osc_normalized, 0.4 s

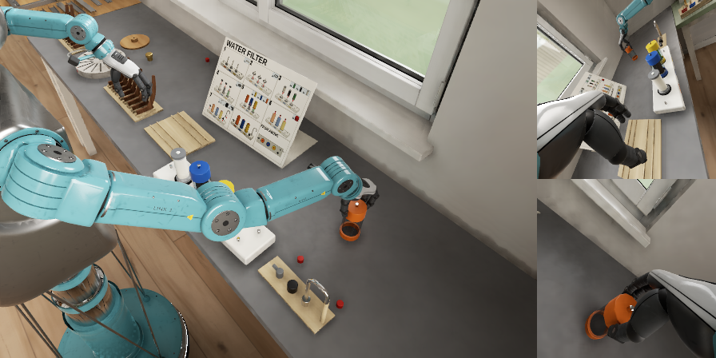R 639 -458 116, 0 0 -100, 97 -25 0, 49, tips 15 13 124, 25 76 125, 7 78 125. L 422 252 234, 0 0 -100, -58 82 0, 62, tips 15 -8 125, 24 -85 126, 6 -85 126. Base. Camera 2 -773 948, 48 49 -73, 71 -70 0

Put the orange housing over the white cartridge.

[-0.062, 0.112, 0.426, -0.008, -0.009, 0.311, 0.29, 0.000, 0.000, 0.000, 0.000, 0.000, 0.000, 0.000, 0.000, 0.000, 0.000, 0.000, 0.000, 0.000, 0.000, 0.000, -0.30, 0.000, 0.000, 0.000, 0.000, 0.000, 0.000, 0.000, 0.000, 0.000, 0.000, 0.000, 0.000]
